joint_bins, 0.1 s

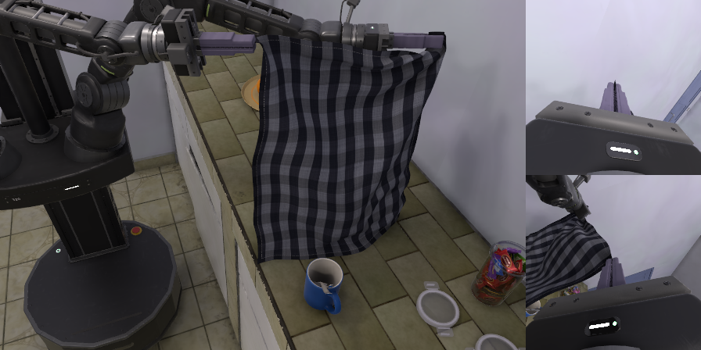R joints -77 47 -19 72 12 -17 -94, 432 477 526, 53 84 12, 0 -14 99, 1. L joints 33 15 -27 73 -5 -20 15, 457 875 483, 53 84 10, 81 -54 23, 3. Torso joints 569. Camera 1091 253 879, -67 26 -70, 35 94 2

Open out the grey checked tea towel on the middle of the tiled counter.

139 125 144 140 114 124 140 0 125 129 122 138 136 126 118 14 128
